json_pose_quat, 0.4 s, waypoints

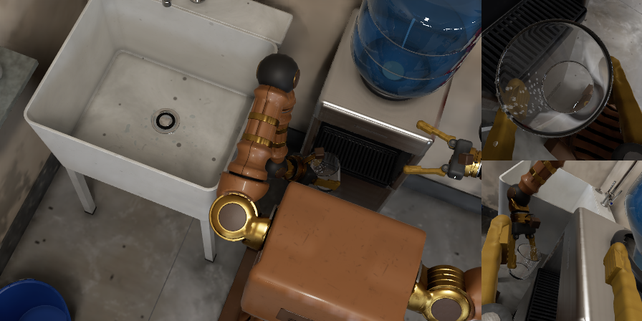R 363 -92 486, 0 98 -19, 98 3 18, 100. L 341 78 210, 43 -64 -64, -64 -71 28, 80. Camera -394 130 1877, 38 10 -92, 36 -93 5
{"right": {"position": [0.363, -0.092, 0.486], "rotation": [0.407, -0.495, -0.591, -0.490], "gripper": 0.100}, "left": {"position": [0.341, 0.078, 0.210], "rotation": [0.265, 0.864, -0.271, 0.330], "gripper": 0.080}}

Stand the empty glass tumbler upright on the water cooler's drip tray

{"left": {"position": [0.341, 0.057, 0.189], "rotation": [0.098, 0.906, -0.229, 0.342], "gripper": 0.057}}
